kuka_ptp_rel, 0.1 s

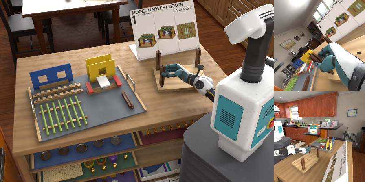R joints -2 6 115 40 -24 51, 538 -166 117, 61 79 -6, 79 -60 11, 15, tips 15 30 124, 20 60 126, 4 60 126, -12 59 122, -28 56 109. Torso joints 355. Base. Camera -366 791 1076, 59 -50 -64, -66 -75 -2

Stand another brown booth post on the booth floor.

PTP_REL {A1 -0.14, A2 -0.02, A3 -0.02, A4 0.20, A5 0.12, A6 -0.25}
GRIP(0.4)
